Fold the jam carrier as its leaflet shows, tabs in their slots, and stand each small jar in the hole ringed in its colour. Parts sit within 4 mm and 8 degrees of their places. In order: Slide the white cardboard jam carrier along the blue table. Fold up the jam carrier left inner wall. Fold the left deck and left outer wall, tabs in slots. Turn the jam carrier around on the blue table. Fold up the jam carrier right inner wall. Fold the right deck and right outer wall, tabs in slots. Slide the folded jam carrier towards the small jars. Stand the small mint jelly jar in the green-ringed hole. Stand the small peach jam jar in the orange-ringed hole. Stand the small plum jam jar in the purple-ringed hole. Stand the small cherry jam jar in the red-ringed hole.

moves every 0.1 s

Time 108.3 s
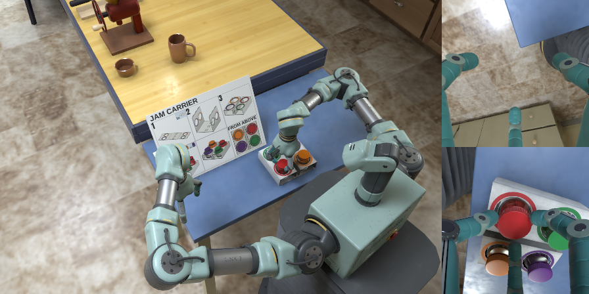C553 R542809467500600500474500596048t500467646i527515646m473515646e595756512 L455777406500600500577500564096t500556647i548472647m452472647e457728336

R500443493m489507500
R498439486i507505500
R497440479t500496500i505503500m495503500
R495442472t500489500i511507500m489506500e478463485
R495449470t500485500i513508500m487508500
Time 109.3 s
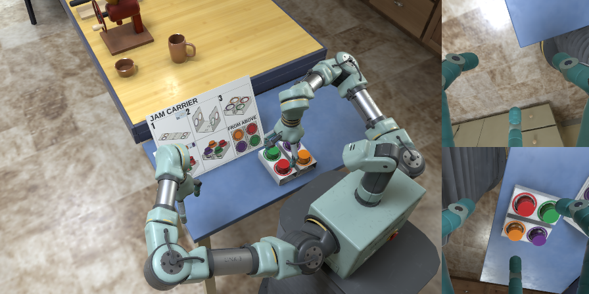C553 R540776455500600500474500596103t500440646i551530646m449530646e586733504 L455777406500600500577500564096t500556647i548472647m452472647e457727336

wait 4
R502499500
hold
R503500501
hold
R502499500
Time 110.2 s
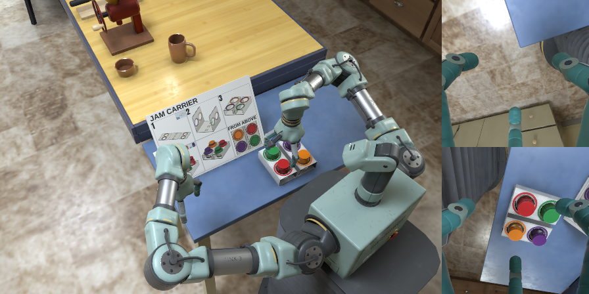C553 R540776455500600500474500596103t500440646i551530646m449530646e586733504 L455777406500600500577500564096t500556647i548472647m452472647e457727336

hold
hold
hold
hold
hold
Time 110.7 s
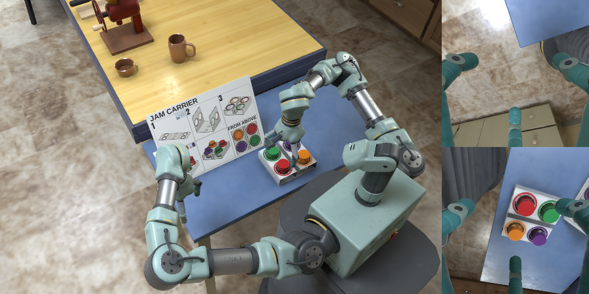C553 R540776455500600500474500596103t500440646i551530646m449530646e586733504 L455777406500600500577500564096t500556647i548472647m452472647e457727336

hold
hold
hold
hold
hold
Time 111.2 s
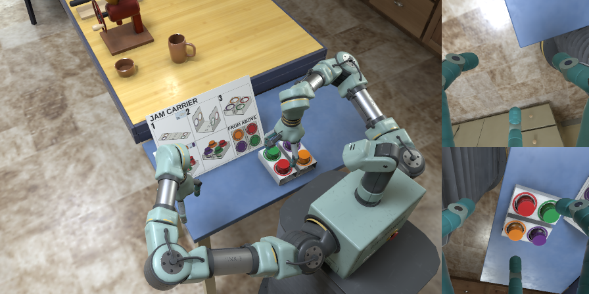C553 R540776455500600500474500596103t500440646i551530646m449530646e586733504 L455777406500600500577500564096t500556647i548472647m452472647e457727336

done
